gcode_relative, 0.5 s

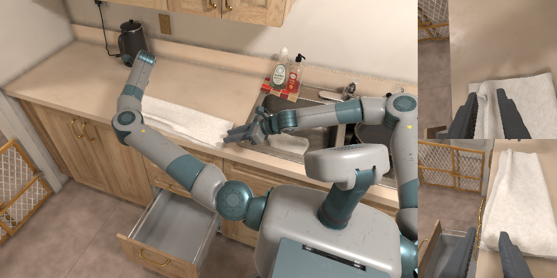R 424 383 1002, -1 82 -58, 100 0 -1, 36. L 496 899 1003, 0 50 -87, 100 0 0, 30. Camera -374 130 1834, 65 28 -71, 38 -93 -2

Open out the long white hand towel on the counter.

T1 G91 G1 X9.2 Y-62.4 Z36.7 A-0.9 B-0.2 C-3.3 S35.8
T2 G91 G1 X1.4 Y-68.5 Z9.6 A-3.8 B5.2 C-12.9 S30.0
